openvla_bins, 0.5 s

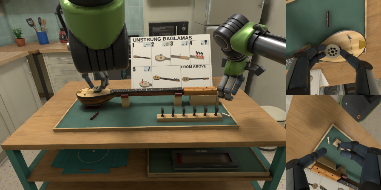R 307 7 634, 5 90 44, -75 32 -57, 30, tips 0 -24 130, 12 23 131, -12 23 131. L -198 -39 772, 5 90 44, -92 -13 36, 35, tips 0 25 145, 12 -26 147, -12 -27 147. Base. Camera 1289, -5 -90 -44

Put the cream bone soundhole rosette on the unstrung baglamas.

128 128 128 128 128 128 59 128 128 128 128 128 128 128 128 128 123 126 135 129 130 129 41 128 128 128 128 128 128 128 128 128 128 128 128
